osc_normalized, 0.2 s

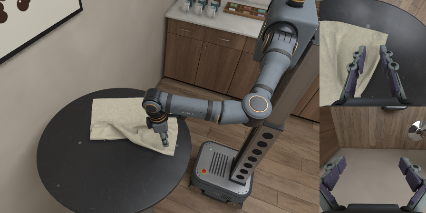R 402 -336 1418, 0 0 -100, 0 100 0, 106. L 368 565 1146, -22 -11 -97, -43 90 0, 30. Camera 223 1088 1908, 22 -65 -73, -92 -38 5

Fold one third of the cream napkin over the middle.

[0.003, 0.000, -0.001, 0.000, 0.000, 0.000, -1.00, 0.002, 0.000, -0.001, 0.000, 0.000, 0.000, 0.43]
